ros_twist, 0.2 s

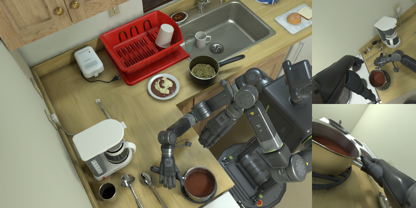R 620 -63 36, 20 35 -92, 46 79 40, 0, tips 64 96 80, 23 76 103, 5 79 109, -13 74 104, -31 65 89. L 435 -41 415, 0 0 -100, -100 0 0, 96, tips 15 12 123, 21 -106 124, 4 -106 125, -13 -107 122, -28 -104 102. Camera 840 324 1485, -22 -48 -85, -86 50 -6

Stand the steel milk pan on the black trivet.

right_twist: {linear: {x: 0.000, y: 0.000, z: 0.000}, angular: {x: 0.00, y: 0.00, z: 0.00}}
right_gripper: {position: 0.000}
right_thumb: {thumb_x: 0.000, thumb_y: 0.000, thumb_z: 0.000}
right_index: {index_x: 0.000, index_y: 0.000, index_z: 0.000}
right_middle: {middle_x: 0.000, middle_y: 0.000, middle_z: 0.000}
right_ring: {ring_x: 0.000, ring_y: 0.000, ring_z: 0.000}
right_little: {little_x: -0.005, little_y: 0.002, little_z: 0.005}
left_twist: {linear: {x: 0.000, y: 0.000, z: 0.000}, angular: {x: 0.00, y: 0.00, z: 0.00}}
left_gripper: {position: 0.096}
left_thumb: {thumb_x: 0.000, thumb_y: 0.000, thumb_z: 0.000}
left_index: {index_x: 0.000, index_y: 0.000, index_z: 0.000}
left_middle: {middle_x: 0.000, middle_y: 0.000, middle_z: 0.000}
left_ring: {ring_x: 0.000, ring_y: 0.000, ring_z: 0.000}
left_little: {little_x: 0.000, little_y: 0.000, little_z: 0.000}
